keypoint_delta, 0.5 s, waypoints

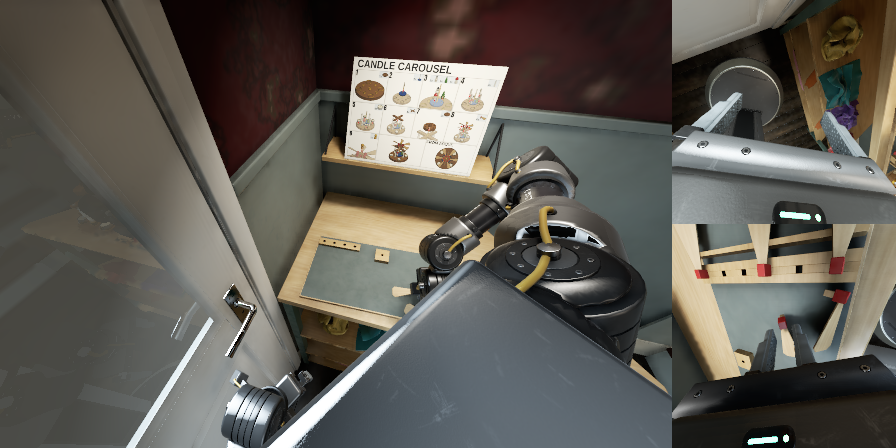R 260 679 357, 11 91 41, -2 41 -91, 23. L -111 689 91, 9 97 24, 72 -23 66, 110. Base. Head -38 47. Camera 749, 0 73 69, 100 0 0

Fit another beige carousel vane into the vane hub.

R505532517499501501500501501 L500500500 B500500500
